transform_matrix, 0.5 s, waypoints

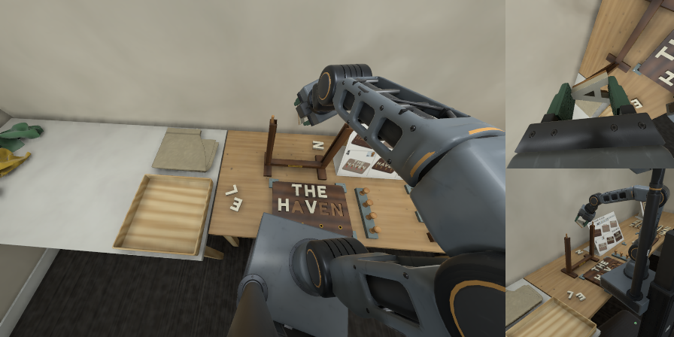R 434 147 1146, 53 21 -82, -56 -64 -53, 55. Base. Head 17 60. Camera 3 185 1497, 48 14 -87, 28 -96 0
matrix: 0.636 -0.558 0.532 0.434 -0.739 -0.639 0.213 0.147 0.221 -0.529 -0.819 1.146; gripper: 0.055
base: 0.000 0.000 0.000
head: 0.288 1.048

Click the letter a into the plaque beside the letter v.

matrix: 0.637 -0.559 0.531 0.434 -0.739 -0.639 0.213 0.147 0.220 -0.528 -0.820 1.145; gripper: 0.045
base: -0.080 0.000 0.000
